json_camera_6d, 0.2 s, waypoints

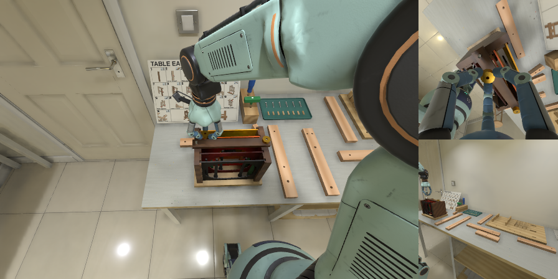R -12 -21 578, 0 54 84, 86 -43 28, 21, tips 0 -19 146, 16 9 147, -16 9 146. Base. Camera 742, 0 -55 -84
{"arm": {"position": [-0.012, -0.021, 0.578], "rotation": [-0.512, -0.720, 0.469, 0.859, -0.431, 0.277], "gripper": 0.021, "thumb": [0.000, -0.019, 0.146], "index": [0.016, 0.009, 0.147], "middle": [-0.016, 0.009, 0.146]}, "base": [0.000, 0.000, 0.000]}

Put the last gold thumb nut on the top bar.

{"arm": {"position": [-0.012, -0.021, 0.578], "rotation": [-0.512, -0.720, 0.469, 0.859, -0.431, 0.277], "gripper": 0.006, "thumb": [0.000, -0.011, 0.143], "index": [0.009, 0.003, 0.144], "middle": [-0.009, 0.003, 0.142]}, "base": [0.000, 0.003, 0.000]}
